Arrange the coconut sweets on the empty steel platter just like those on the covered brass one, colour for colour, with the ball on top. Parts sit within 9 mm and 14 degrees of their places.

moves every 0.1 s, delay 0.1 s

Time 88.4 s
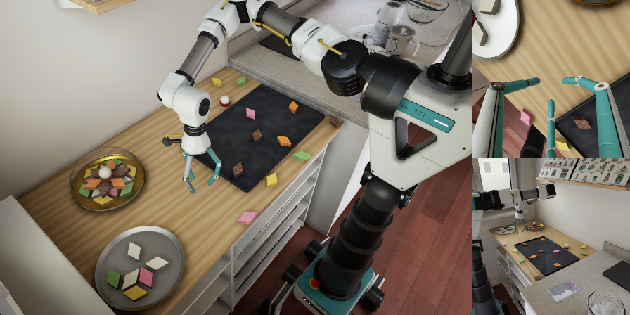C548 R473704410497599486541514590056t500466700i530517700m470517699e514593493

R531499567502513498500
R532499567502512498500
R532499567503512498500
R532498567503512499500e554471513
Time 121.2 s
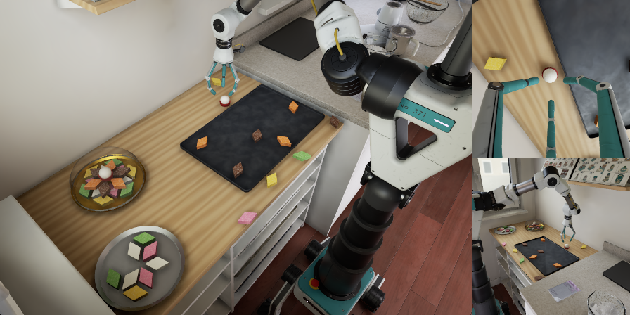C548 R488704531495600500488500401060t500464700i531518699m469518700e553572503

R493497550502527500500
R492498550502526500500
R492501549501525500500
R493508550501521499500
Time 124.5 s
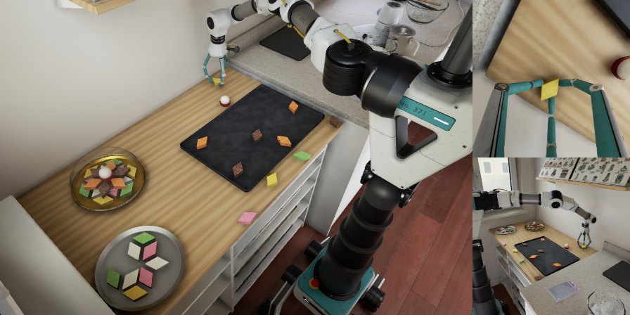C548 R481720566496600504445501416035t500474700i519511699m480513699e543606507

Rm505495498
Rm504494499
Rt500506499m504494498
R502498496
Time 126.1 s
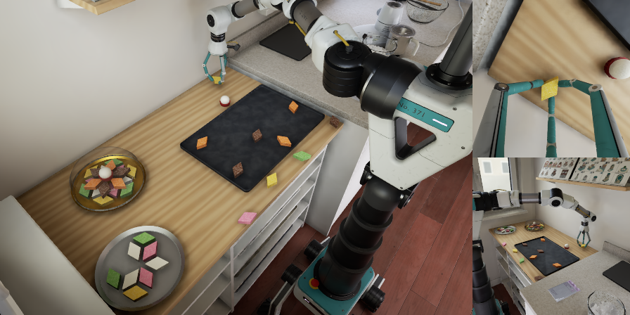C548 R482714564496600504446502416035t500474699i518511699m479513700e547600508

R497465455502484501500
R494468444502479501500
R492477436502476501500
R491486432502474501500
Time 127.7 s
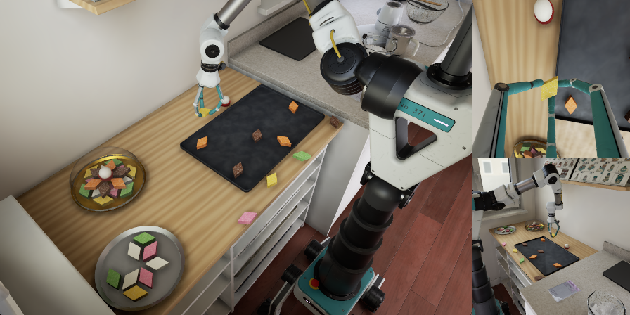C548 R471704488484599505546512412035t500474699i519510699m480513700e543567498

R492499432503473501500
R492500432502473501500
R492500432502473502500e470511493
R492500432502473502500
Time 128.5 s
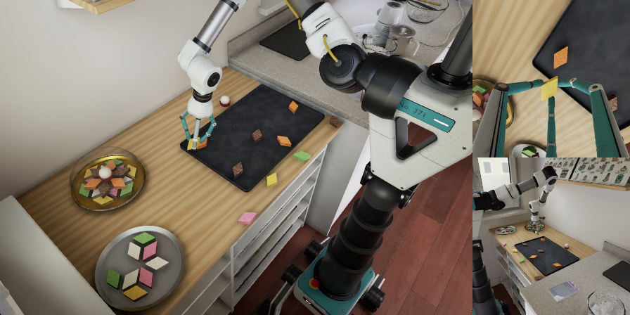C548 R465704446479598500586519453035t500474699i519510699m480513700e524572492

R490498433503473502500
R491498433503473501500
R491499432503473502500
R491499431503473502500
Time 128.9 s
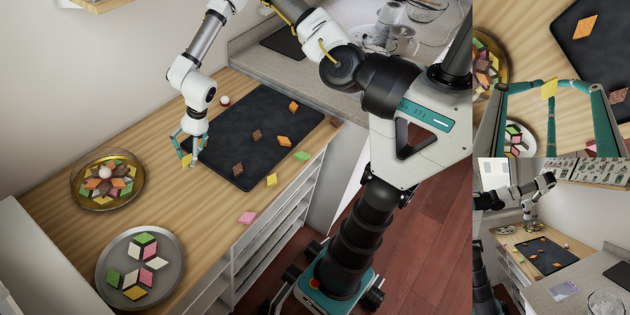C548 R461704426478598497596521480035t500474699i519510699m480513700e514582489

R492497431503473502500
R492496432502473502500
R492497432502473502500
R491498433502473502500i498499499
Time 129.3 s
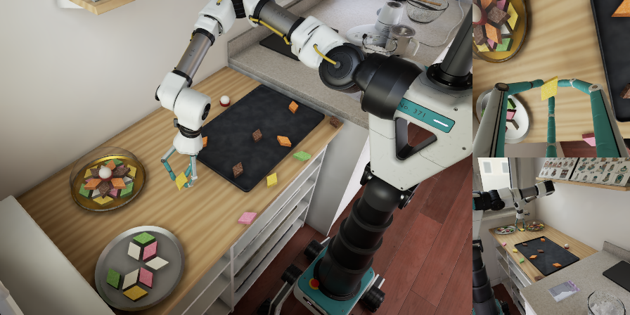C548 R458703404478597494597523509035t500474699i519510699m480513700e503596484

R491499432503473502500
R491500432503473502500
R492499432503473502500
R492499433503474502500
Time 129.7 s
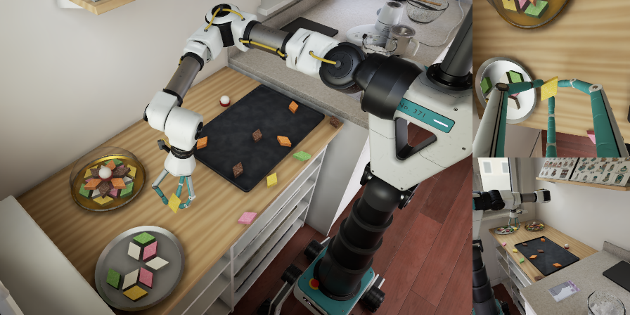C548 R454704384479597490590523537035t500474699i518511699m479513700e493615473

R492504435502477502500e476547452
R492510438502482502500
R493517448501488502500
R495522459
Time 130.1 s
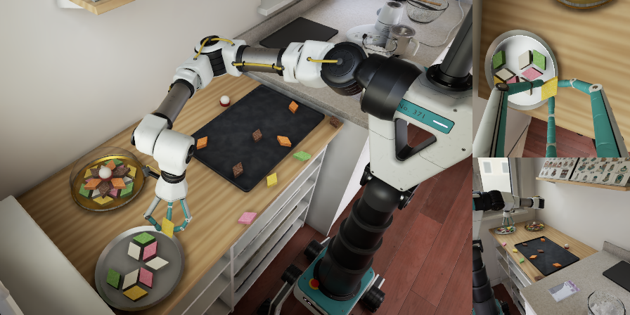C548 R451707364480597488580523556035t500474699i518511699m479513700e486630458

R498524473
R501524484
R501520492
R502517497
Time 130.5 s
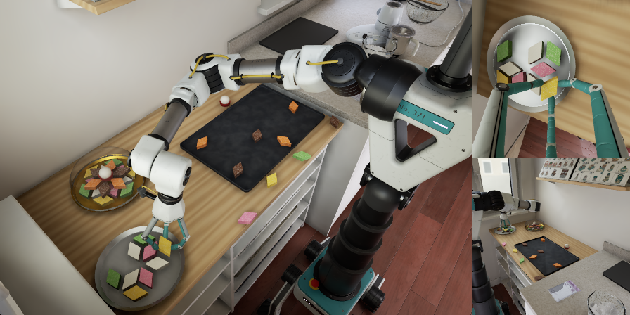C548 R450714357480597488578524558035t500474699i518511699m479513700e484636451

R502512499
R502509500
hold
R502502500
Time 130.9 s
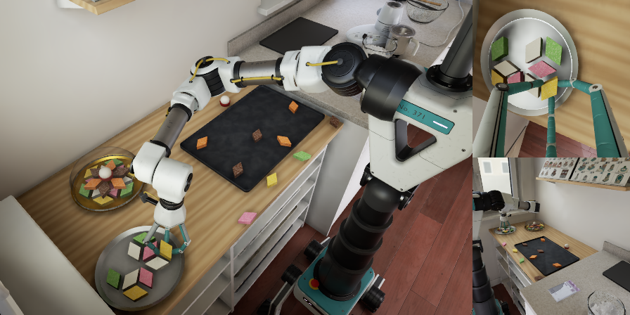C548 R450718357479597488578524558035t500474699i518511699m479513700e485637451

hold
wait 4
R502499501
R502499502
hold
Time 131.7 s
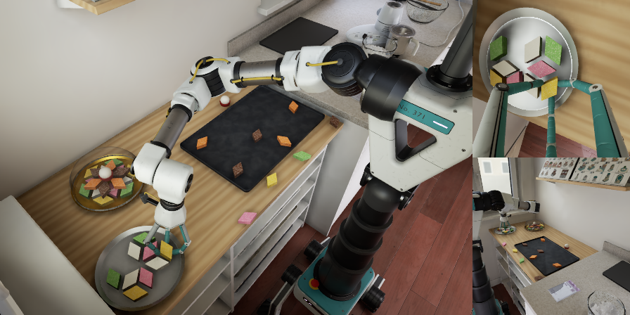C548 R451718357479597488578524558035t500474699i518511699m479513700e485637451

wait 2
Ri500499500
Rt500503499m502497499
Rt500499500i500501500m499500500
Ri501501500
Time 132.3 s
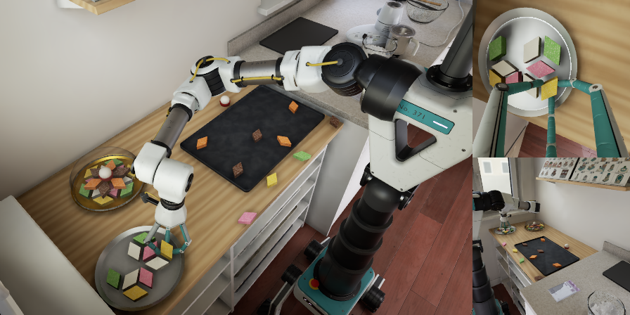C548 R451718357479597488578524558036t500473699i519511699m479513700e485637452

Rt500498500i502501500m499501500
Rt500498500i503501500m498501500
Rt500497500i503501500m497502500
Rt500498500i504502500m496502500
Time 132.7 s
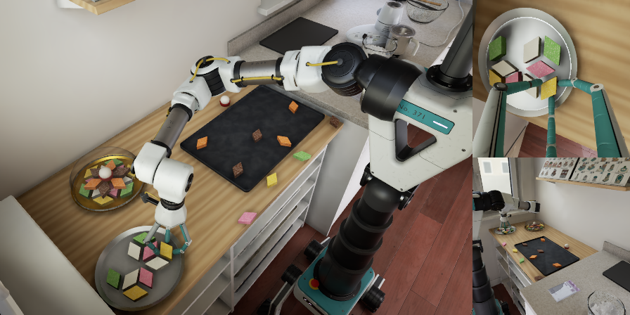C548 R451718357479597488578524557042t500471700i522512699m476515700e485637452

Rm498501500
R501497500i503502501
R501494500m499500500
R501486500t500496500i505503501m496502500
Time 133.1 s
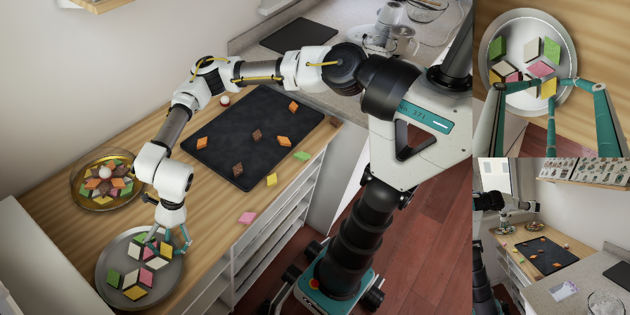C548 R450718357479597488578524557047t500470700i526515700m474516700e485637452

R502477500
R502469500i503502500
R502465499
R502466499
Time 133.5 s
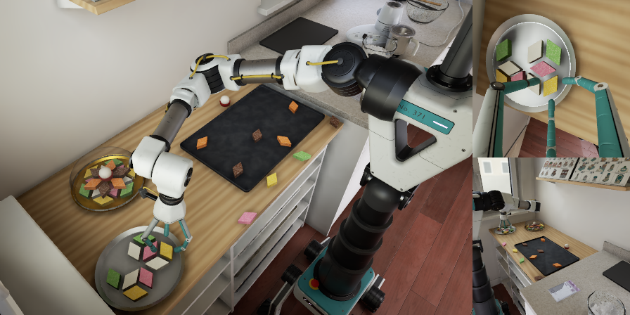C548 R451710357479597488578524557056t500466700i530517700m471518700e484634452

R502471499500500499500
R501479499
hold
R501494500
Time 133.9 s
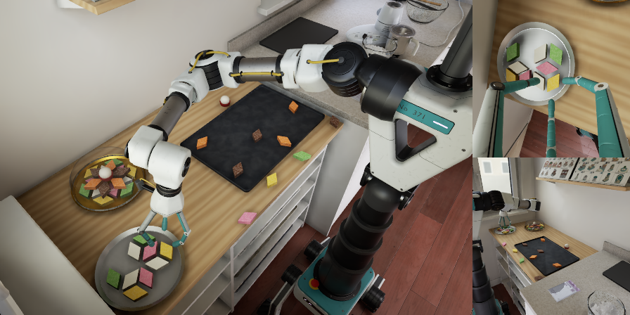C548 R451703357480597488578524557056t500466700i530517700m471518700e484632452

hold
hold
hold
B501501497
B505505490
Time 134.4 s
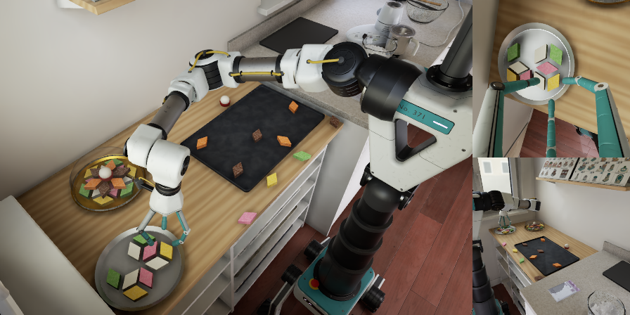C548 R451703357480597488578524557056t500466700i530517700m471518700e484632452

B510509479
B516514468
B520518458
B525522449
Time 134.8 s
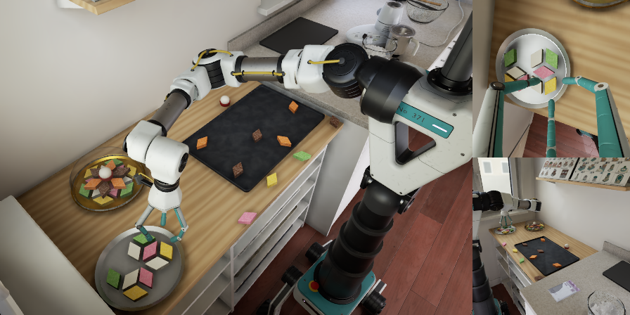C548 R448703362479597489582524552056t500466700i530517700m471518700e489632455

B529524440
B534527433
B537529427
B539532422
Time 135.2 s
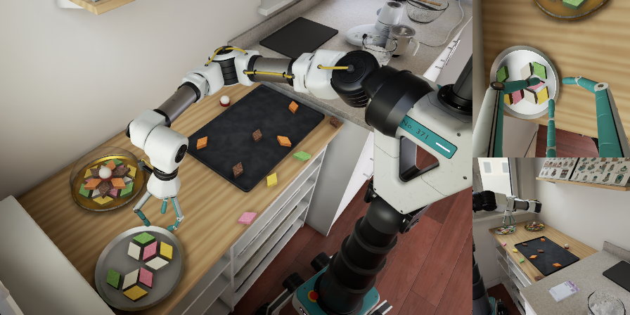C548 R446703374477597493590524537056t500466700i530517700m471518700e503632458

B541533418
B542533416
B542533415
B541533417
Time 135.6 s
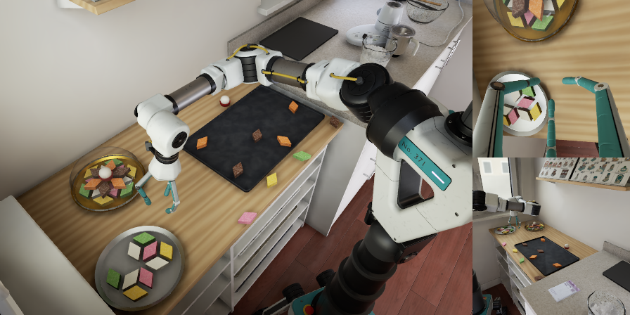C548 R445703391476597498596524515056t500466700i530517700m471518700e521632460

B541532419
B539531423
B536529428
B532527435
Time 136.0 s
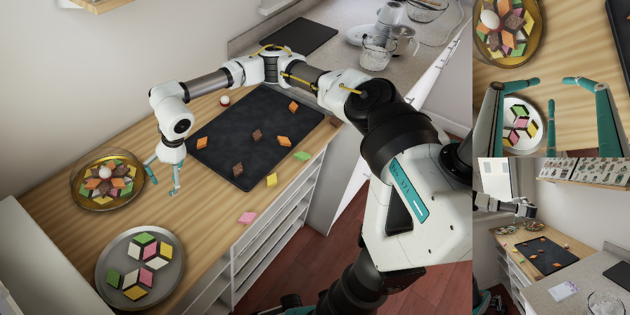C548 R448703408477597504597524492056t500466700i530517700m471518700e537632458

B528524442
B524520451
B519516460
B514512470
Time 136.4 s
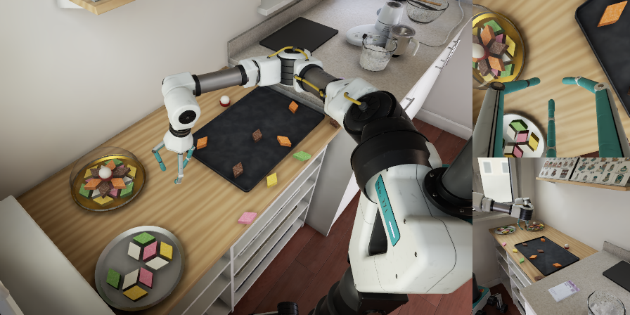C548 R452703418477597507594524477056t500466700i530517700m471518700e548632454

B509508481
hold
hold
hold
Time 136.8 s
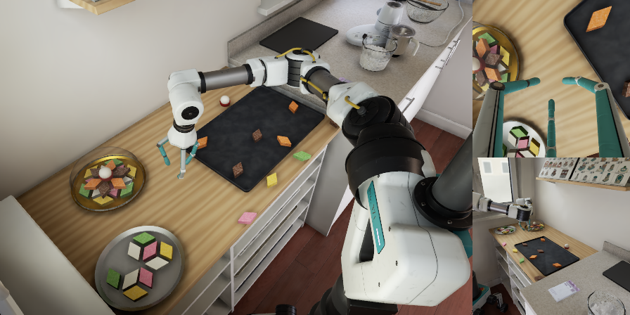C548 R454703421478597508593524472056t500466700i530517700m471518700e550632453

hold
hold
hold
R503498497500498500500
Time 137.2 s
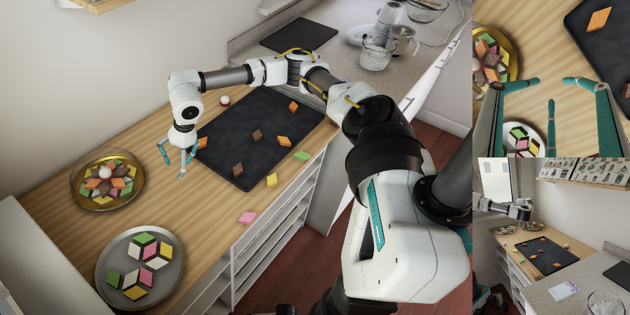C548 R454703422478597508593523472056t500466700i530517700m471518700e550632453

R505499496501495500500
R507499495501491499500
R510499494501488499500
R513499492502483498500
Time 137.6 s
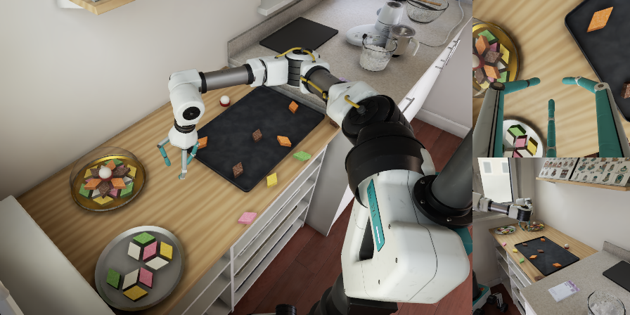C548 R455703421478597508595523478056t500466700i530517700m471518700e551632453

R516499490502479498500
R519499487502476498500
R520499486502474498500
R521500486502474498500
